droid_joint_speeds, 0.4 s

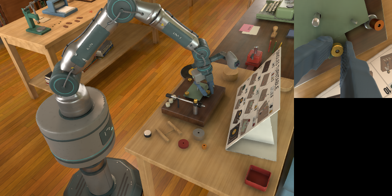R joints -19 40 94 5 33 76, 642 217 70, 21 11 -97, 85 48 24, 19. Torso joints 133. Base. Camera 663 -804 876, -25 73 -63, 97 24 -10

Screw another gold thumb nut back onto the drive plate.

[-0.14, 0.04, -0.08, -0.75, 0.19, 2.50, 0.86, 0.000, 0.000, 0.000, 0.000]
